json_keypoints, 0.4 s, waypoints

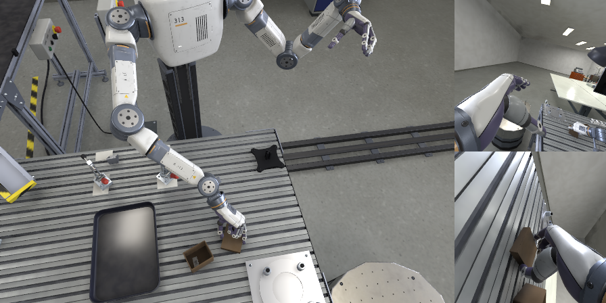R 754 -180 19, 48 -40 -78, 64 77 0, 39, tips 16 15 122, 15 95 126, 6 43 67, -10 40 59, -21 40 54. L 502 387 450, 41 -78 -47, -89 -23 -39, 96, tips 15 12 123, 21 -106 124, 4 -106 125, -13 -107 122, -28 -104 102. Base. Camera 990 -350 1001, -48 29 -83, 49 87 2
{"right": {"points": [696.1, -131.2, 112.0, 734.8, -202.5, 18.7, 772.8, -156.9, 18.5], "thumb": [16.5, 14.8, 121.8], "index": [14.6, 94.9, 126.4], "middle": [6.3, 43.3, 66.7], "ring": [-9.6, 40.5, 59.3], "little": [-21.1, 39.7, 54.0]}, "left": {"points": [453.0, 480.9, 506.5, 450.6, 373.6, 427.5, 553.9, 400.7, 472.7], "thumb": [15.0, 12.0, 123.1], "index": [21.1, -105.6, 124.2], "middle": [4.0, -106.2, 125.3], "ring": [-12.6, -106.9, 121.5], "little": [-28.1, -104.4, 102.2]}, "base": [0.0, 0.0, 0.000]}

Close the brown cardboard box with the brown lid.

{"right": {"points": [696.1, -131.1, 118.9, 739.5, -196.8, 25.6, 768.1, -162.5, 25.5], "thumb": [15.4, 22.5, 118.8], "index": [15.7, 78.3, 128.4], "middle": [6.3, 44.3, 63.7], "ring": [-10.6, 42.2, 55.7], "little": [-21.2, 40.8, 51.4]}, "left": {"points": [453.1, 480.7, 506.2, 450.7, 373.4, 427.3, 554.1, 400.5, 472.4]}, "base": [-0.1, -0.1, 0.000]}
